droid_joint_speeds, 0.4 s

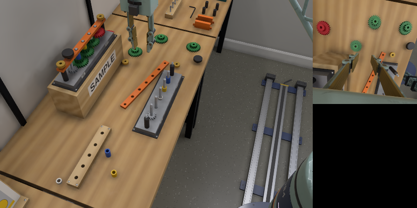R joints 30 49 91 1 41 60, 767 -415 91, -2 2 -100, -100 0 2, 52. Torso joints 155. Camera 379 448 878, 22 -58 -78, -94 -35 0

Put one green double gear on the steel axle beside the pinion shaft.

[0.01, 0.21, -0.35, 0.00, 0.14, -0.01, 0.70, 0.000]
